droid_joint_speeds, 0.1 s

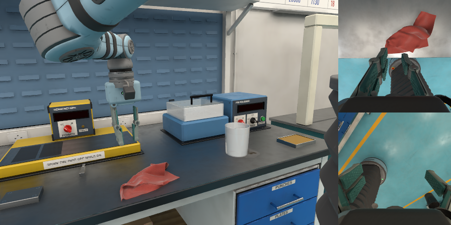R joints 68 21 46 9 -115 -16, 521 -387 270, 0 0 -100, 0 -100 0, 120. L joints 4 70 79 70 -88 35, 309 555 157, 2 -1 -100, 71 -70 2, 30. Torso joints 431. Camera -171 233 339, 90 37 -21, 37 -93 -4

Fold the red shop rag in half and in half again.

[0.01, 0.00, -0.02, 0.00, 0.01, 0.00, 0.00, 1.04, -0.76, -0.06, -1.02, -0.93, -0.02, 0.75, 0.000]
